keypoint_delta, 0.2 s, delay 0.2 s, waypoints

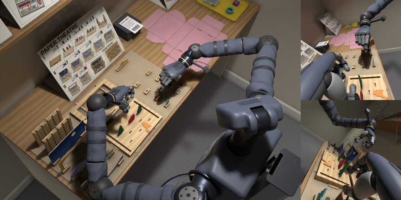R 151 1243 817, -40 84 -36, -62 -54 -57, 18, tips 15 24 125, 15 70 126, 6 44 74, -10 40 66, -22 39 60. L -5 1175 691, 43 90 2, -28 15 -95, 20, tips 17 -23 106, 17 -72 108, 7 -44 74, -10 -40 66, -22 -40 59. Base. Camera 2194, 6 85 52, 100 -7 0

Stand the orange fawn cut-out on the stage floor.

R508503507501499496507505500t500500500i500500500m500500500r499500500l500500500 L552497494447514496465518488t500500500i500500500m500500500r500500499l500500500 B500500499
